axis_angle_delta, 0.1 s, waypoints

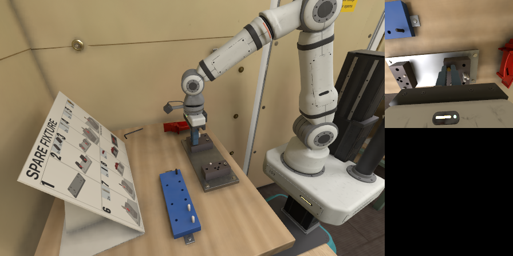R 463 -191 63, -1 1 -100, -16 -99 -1, 10. Camera 722 318 473, -38 -76 -53, -89 46 -2

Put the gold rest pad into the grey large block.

position: 0.0 0.0 -0.4; rotation: -0.68 0.34 -0.65 0.4; gripper: 0.0
